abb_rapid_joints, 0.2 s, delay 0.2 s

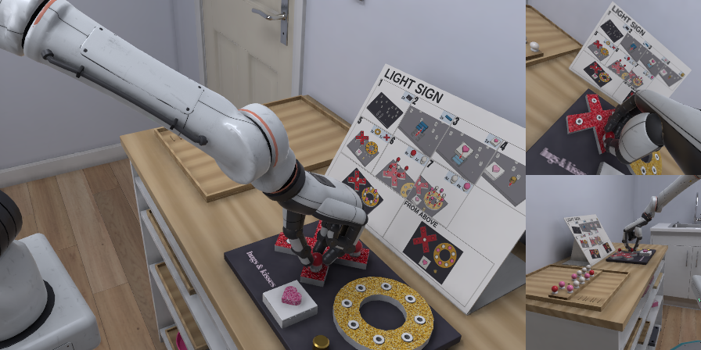R joints 42 3 118 28 37 -70, 510 -290 67, 0 0 -100, 99 -17 0, 10, tips 21 51 176, 34 81 178, 9 83 177, -14 61 79, -31 59 72. Torso joints 386. Base. Camera 51 -742 639, 51 67 -54, 79 -61 0
MoveAbsJ [42.4,2.8,118.4,27.8,37.3,-69.6], vmax, fine, tool0;
g_MoveTo 10.0;
Set_thumb [21.2,51.0,175.8];
Set_index [34.1,81.3,177.5];
Set_middle [8.9,83.4,177.4];
Set_ring [-14.1,61.2,79.4];
Set_little [-31.1,59.4,72.4];
Set_torso [385.9];
Set_base [0.0,0.0,0.0];

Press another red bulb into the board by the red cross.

MoveAbsJ [42.5,3.4,118.8,28.9,36.5,-70.5], vmax, fine, tool0;
g_MoveTo 0.3;
Set_thumb [25.2,77.9,165.9];
Set_index [31.0,67.6,171.9];
Set_middle [8.3,70.7,171.7];
Set_ring [-14.3,60.8,78.8];
Set_little [-30.5,59.3,72.5];
Set_base [0.1,-0.1,0.0];
